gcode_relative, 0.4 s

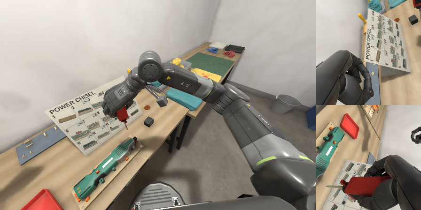R 366 116 307, 38 25 -89, -55 83 -1, 36, tips 16 21 124, 22 72 126, 4 72 125, -12 72 122, -28 67 109. L 266 489 383, 0 0 -100, -91 42 0, 0, tips 16 -43 106, 20 -49 107, 7 -43 68, -10 -41 61, -21 -40 55. Base. Head -6 46. Camera 69 -4 630, 69 -7 -72, -10 -100 0

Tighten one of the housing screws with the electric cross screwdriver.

T1 G91 G1 X-0.2 Y-0.3 Z0.1 A0.0 B0.0 C0.0 S21.2
T2 G91 G1 X-0.2 Y-0.3 Z0.1 A0.0 B0.0 C0.0 S0.4
M100 (base) -43.1 61.0 -11.8
